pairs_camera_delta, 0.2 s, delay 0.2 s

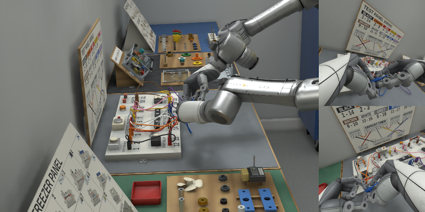R 109 -1 1710, -13 91 -39, -78 14 61, 11, tips 16 32 134, 16 70 135, 6 48 80, -11 44 71. L 107 20 1701, 16 14 98, 99 0 -16, 0, tips 18 -41 123, 19 -61 124, 7 -49 68, -11 -46 61. Base. Camera 734, -5 -94 -34

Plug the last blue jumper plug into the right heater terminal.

R: position x=+0 y=+1 z=+0 grip=-8 thumb thumb_x=+1 thumb_y=+6 thumb_z=+0 index index_x=+0 index_y=-6 index_z=+0 middle middle_x=+0 middle_y=-1 middle_z=+1 ring ring_x=+0 ring_y=+0 ring_z=+0 | L: position x=+0 y=+0 z=+0 rotation rx=+0.0 ry=+0.0 rz=+0.0 thumb thumb_x=+4 thumb_y=-22 thumb_z=-12 index index_x=+4 index_y=+18 index_z=-10 middle middle_x=+0 middle_y=+0 middle_z=+1 ring ring_x=+0 ring_y=+0 ring_z=+0 | base forward=+0 left=+0 turn_left=+0.0
